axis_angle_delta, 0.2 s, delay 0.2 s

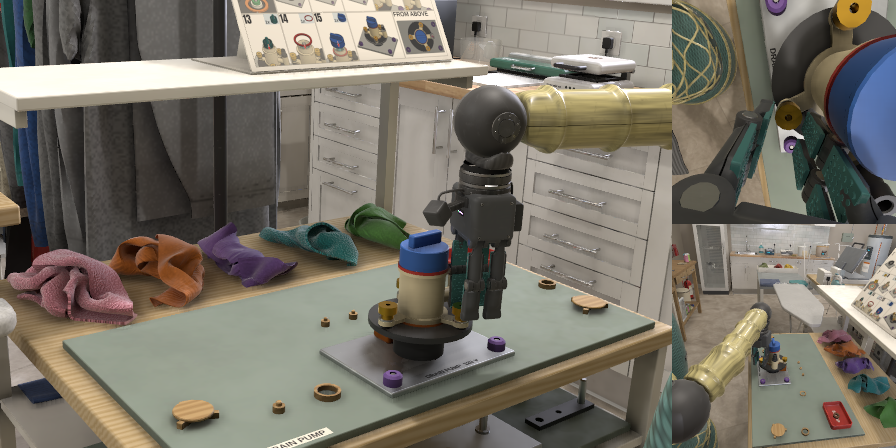R 544 -253 106, 0 0 -100, 84 -54 0, 31. Camera -42 660 533, 64 -71 -30, -73 -68 3

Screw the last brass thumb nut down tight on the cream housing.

position: 0.1 -0.1 0.0; rotation: 0.05 -0.01 1.00 4.5
